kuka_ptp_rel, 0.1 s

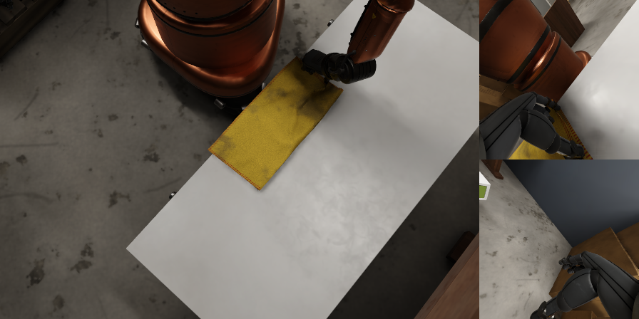R joints -9 47 -19 134 4 -37 -10, 427 -169 709, -1 1 -100, 100 0 -1, 81, tips 13 -10 103, 18 89 104, 3 90 105, -11 90 102. L joints 102 76 21 88 143 -41 28, 42 419 462, 0 1 -100, 4 100 1, 46, tips 12 2 105, 13 -78 106, 6 -36 62, -9 -34 56. Torso joints 14. Camera 595 685 1678, -18 -20 -96, -66 75 -3

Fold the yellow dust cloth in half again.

L: PTP_REL {A1 -0.03, A2 0.26, A3 0.39, A4 -1.85, A5 0.10, A6 -1.92, A7 -1.19}
L: GRIP(48.3)
